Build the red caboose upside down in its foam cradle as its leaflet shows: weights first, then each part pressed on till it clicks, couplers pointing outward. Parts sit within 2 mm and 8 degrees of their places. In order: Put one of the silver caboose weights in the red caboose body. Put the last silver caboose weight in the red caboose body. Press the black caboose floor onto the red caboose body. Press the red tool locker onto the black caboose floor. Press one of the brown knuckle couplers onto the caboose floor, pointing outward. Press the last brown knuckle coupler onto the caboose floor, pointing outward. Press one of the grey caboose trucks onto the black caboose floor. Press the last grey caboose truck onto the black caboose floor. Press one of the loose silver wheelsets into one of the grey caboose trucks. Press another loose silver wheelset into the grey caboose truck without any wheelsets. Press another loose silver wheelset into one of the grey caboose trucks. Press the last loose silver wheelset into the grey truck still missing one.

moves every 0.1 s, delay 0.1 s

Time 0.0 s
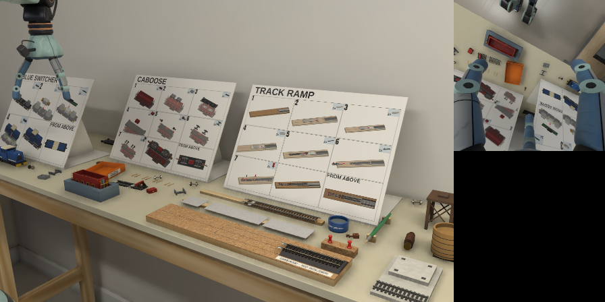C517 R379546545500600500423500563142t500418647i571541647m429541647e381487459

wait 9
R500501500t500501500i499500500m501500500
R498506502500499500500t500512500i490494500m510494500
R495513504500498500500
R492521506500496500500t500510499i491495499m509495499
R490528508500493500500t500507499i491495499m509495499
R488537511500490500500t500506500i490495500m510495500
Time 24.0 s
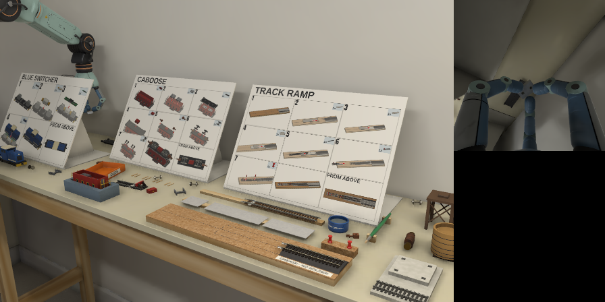C517 R369579661500600500553500585019t500481633i513507631m485510633e334485587

R520456479500490500500t500505497i498499499m504494497
R519458477499490500500i498499499m504494496
R519458474499489500500
R518460471500489500500
R516463467500489500500
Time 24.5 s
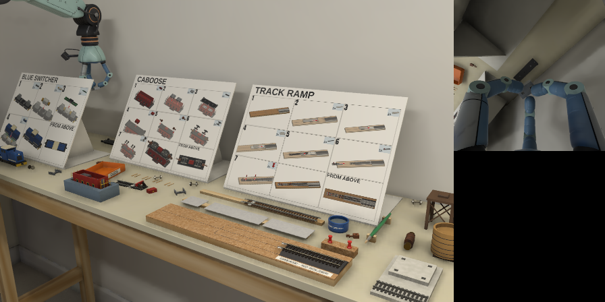C517 R380555648500600501534499594017t500481633i510506630m485510633e335473575

R515467462499489500500
R514472458499490500500
R512478455499491500500
R510484452499491500500
R508493450499493500500
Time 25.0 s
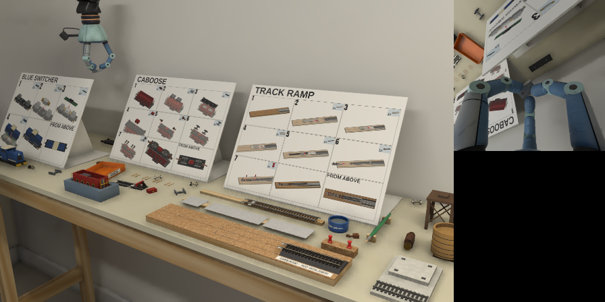C517 R388539626499600501515499599017t500481633i510506630m485510633e332461558

R508500448499496500500
R507506449
R506511449
R505516451
R505521452
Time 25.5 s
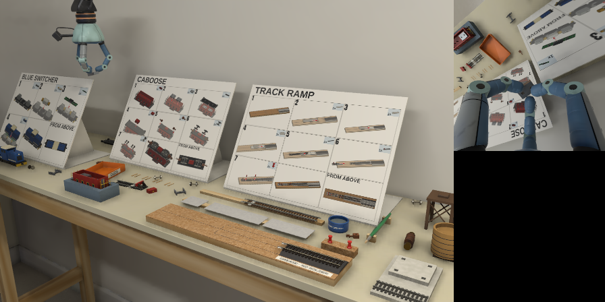C517 R392542597499600501510499600017t500481633i510506630m485510633e328453544

R506524454
R507526455
R507529456
R507530458m503493497
R508531459
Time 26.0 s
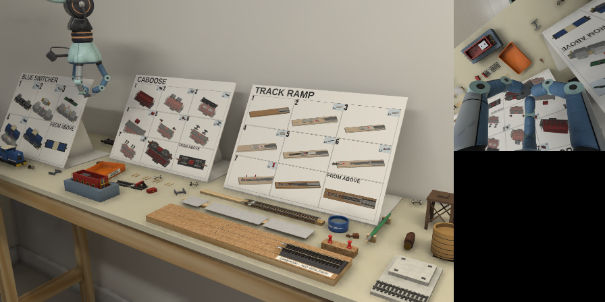C517 R396556573499600501510499599017t500481633i510506630m485510633e330452538

R508533459
R509533460
R510534461
R512534461
R512533460
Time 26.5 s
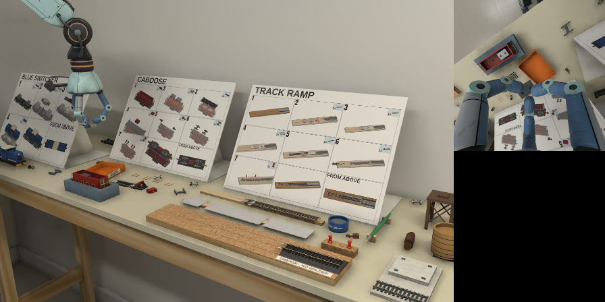C517 R401575551499600501510499599017t500481633i510506630m484509633e340456534

R513532461
R513530463
R512527468
R509523475
R506520483
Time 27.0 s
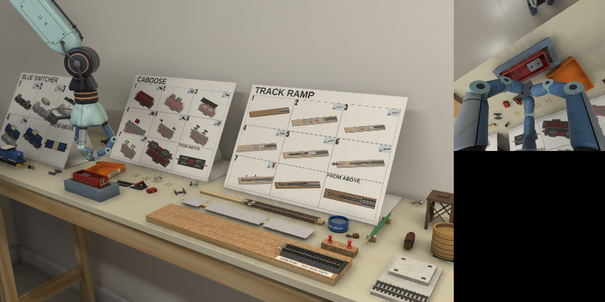C517 R408591532498600501510499599017t500481633i510506630m483509633e354464528

R503517491
R501512497t500504497i501500500m504495496
Rt500503498i503501501m503496497
hold
Rm503497498
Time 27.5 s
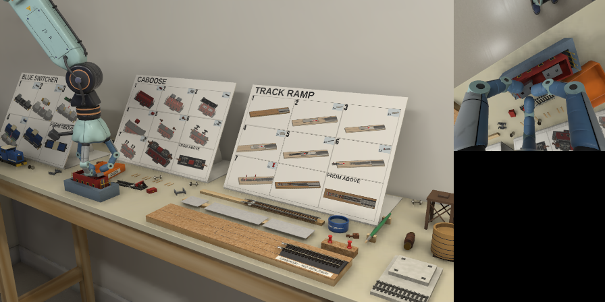C517 R410598528499600501510500599018t500481633i511506630m483509633e357466527

hold
R499501500
R497502501500499500500
R497502501
R499502501
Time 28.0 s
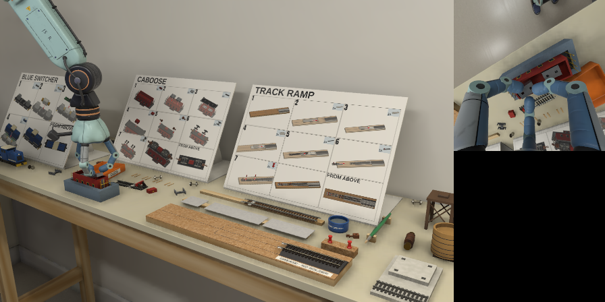C517 R409598528499600500509500600019t500481633i512507631m484510633e357466527

R500503500
R500503500
R500503500
R500503500
hold
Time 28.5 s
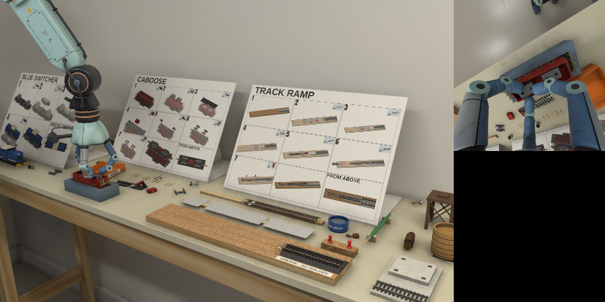C517 R408600528499600500509500600019t500481633i512507631m484510633e358467527

hold
Rt500502499m502497498
Rt500501500m501499499
Rt500499500i501501500m499501500
Rt500497500i503502500m497502500
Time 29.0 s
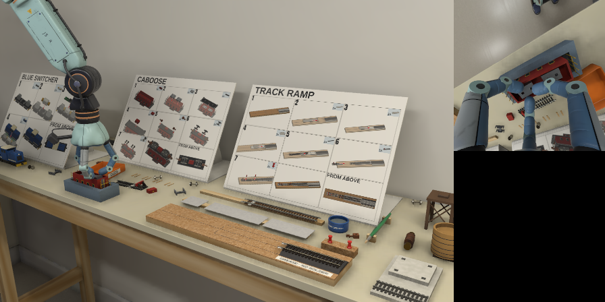C517 R409600528499600500509500600019t500481633i512507631m484510633e358467527

Rt500494500i505503500m495503500
Rt500494500i508505501m495503500
hold
Ri505503502
Rm499500500
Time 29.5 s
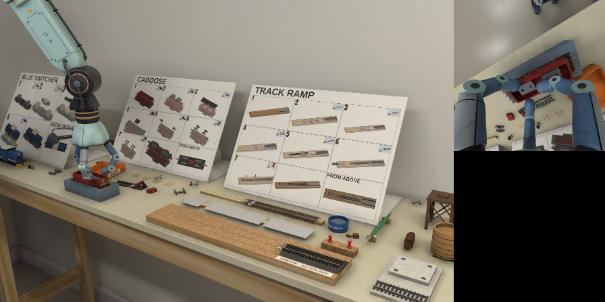C517 R409600528499600500509500600034t500474633i520512632m478513633e358467527

hold
R500499500
R500493501500499500500
R500486505
R502480514500496500500
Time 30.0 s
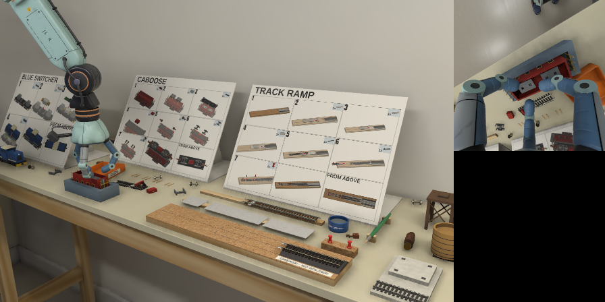C517 R409597529499600500508500600036t500474633i522513633m478513633e356466528

R505476524500493500500
R509471531500490500500
R513466535500488499500
R516463535500486499500
R517462533500485500500
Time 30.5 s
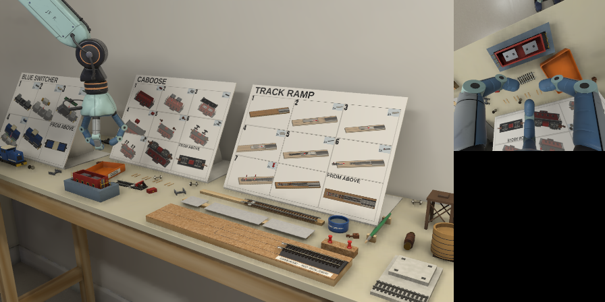C517 R414580546500600500488500599036t500474633i522513633m478513633e349461534

R519460532501485500500
R519459532501485499500
R517459532501484499500
R515459532500484499500
R514460534500483499500
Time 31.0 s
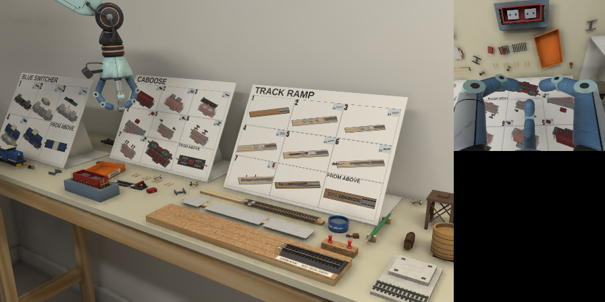C517 R423557564502600500460500591036t500474633i522513633m478513633e346461538

R512462536501483499500
R508465540501483500500
R503470544501482500500
R496479548501484499500
R490487550501486499500
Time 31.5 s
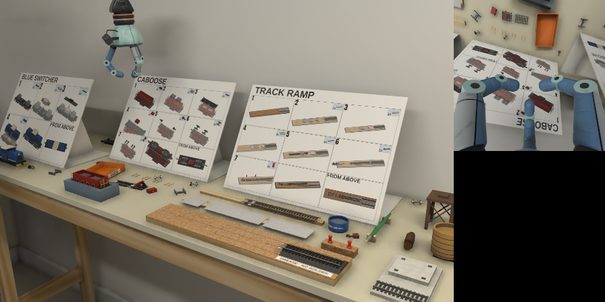C517 R425539586502600502433500574036t500474633i522513633m478513633e347464546

R484496551501488500500
R481503551501491500500
R478509550501493500500
R476513548501494500500
R476515547501496500500
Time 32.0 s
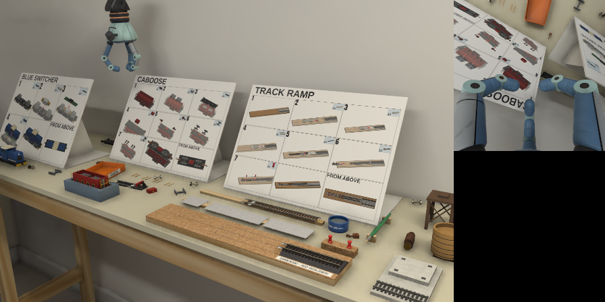C517 R414541613502600503421500561036t500474633i522513633m478513633e346468558

R476517546501497500500
R476518544
R476521544
R479528540
R482536536
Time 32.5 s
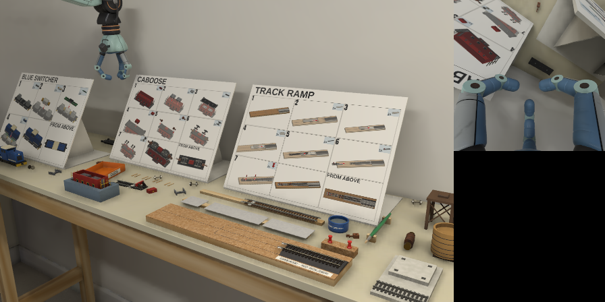C517 R401553637502600503419500559036t500474633i522513633m478513633e344476571

R488544526
R493549516
R499552507
R502553502
R504553498
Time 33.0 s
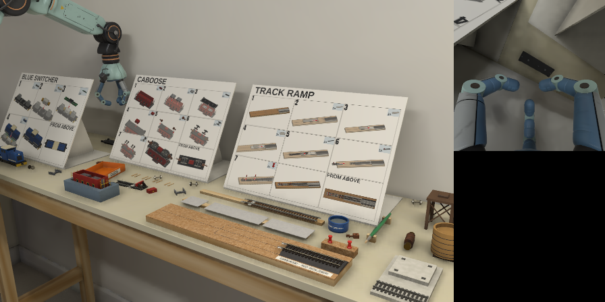C517 R398580646502600503419500559036t500474633i522513633m478513633e346487580

R504550496
R504543495
R504537494
R504529495
R503521496
